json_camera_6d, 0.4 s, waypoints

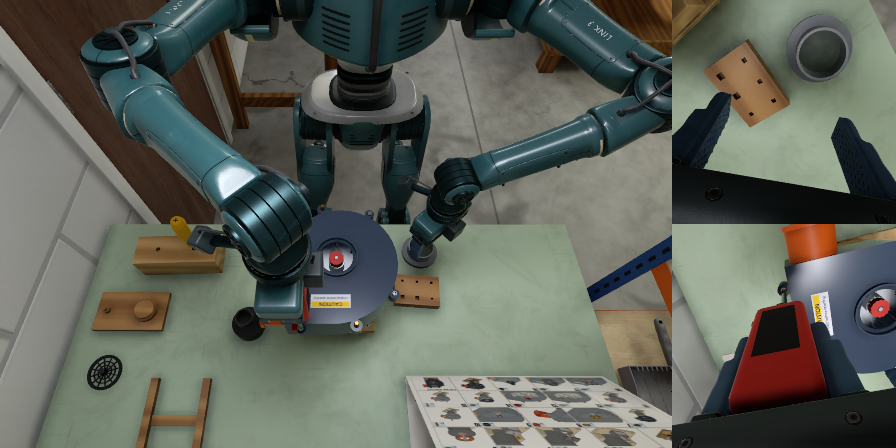R -59 98 510, 0 50 87, 0 -87 50, 42. L 197 35 799, 1 50 87, 77 -56 31, 79. Base. Camera 1635, -1 -50 -87
{"right": {"position": [-0.059, 0.098, 0.510], "rotation": [-1.000, 0.001, -0.003, -0.002, -0.868, 0.496], "gripper": 0.042}, "left": {"position": [0.197, 0.035, 0.799], "rotation": [-0.639, -0.665, 0.386, 0.769, -0.557, 0.314], "gripper": 0.079}, "base": [0.000, 0.000, 0.000]}

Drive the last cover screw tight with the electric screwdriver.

{"right": {"position": [-0.060, 0.099, 0.509], "rotation": [-1.000, 0.002, 0.000, -0.002, -0.869, 0.496], "gripper": 0.029}, "left": {"position": [0.197, 0.035, 0.798], "rotation": [-0.639, -0.665, 0.386, 0.769, -0.558, 0.312], "gripper": 0.079}, "base": [0.000, 0.000, 0.000]}
